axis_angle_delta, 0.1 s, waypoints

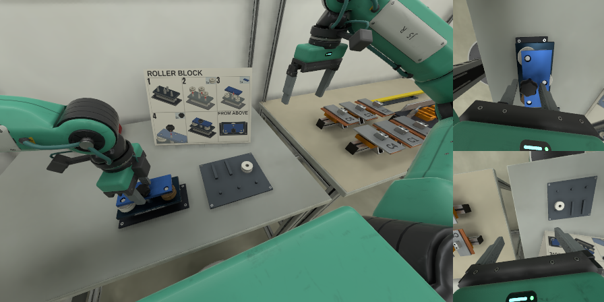R 436 -380 265, 0 0 -100, 0 100 0, 110. L 395 104 105, 0 0 -100, 97 -26 0, 46. Base. Camera 130 -30 463, 65 -25 -72, -36 -93 0

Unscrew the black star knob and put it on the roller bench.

right position: 0.0 0.0 0.0; rotation: -0.72 -0.69 0.04 0.1
left position: 0.0 0.0 0.2; rotation: 0.00 0.00 -1.00 26.4
base: 0.0 0.0 0.0
